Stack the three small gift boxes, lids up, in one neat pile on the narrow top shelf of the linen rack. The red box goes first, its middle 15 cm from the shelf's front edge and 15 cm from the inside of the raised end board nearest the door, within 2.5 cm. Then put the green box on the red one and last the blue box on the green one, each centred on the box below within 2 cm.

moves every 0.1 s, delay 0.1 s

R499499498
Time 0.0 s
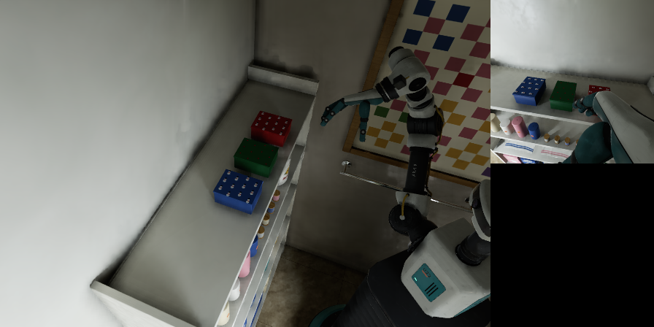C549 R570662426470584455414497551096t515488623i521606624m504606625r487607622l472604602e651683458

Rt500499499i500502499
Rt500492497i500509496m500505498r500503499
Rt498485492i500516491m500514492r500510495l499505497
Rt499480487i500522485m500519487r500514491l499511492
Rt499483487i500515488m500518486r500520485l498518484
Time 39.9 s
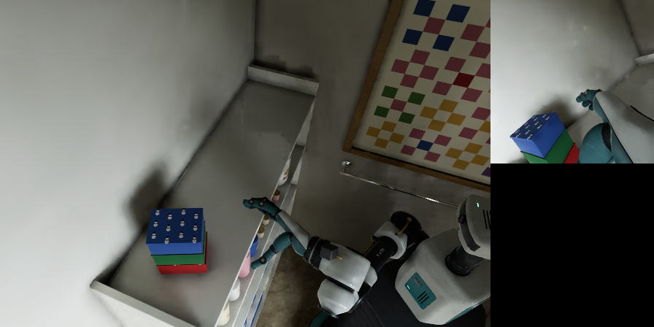C549 R502665345405532497489476596096t515476616i521618617m504619618r488619614l472614595e574731338

done
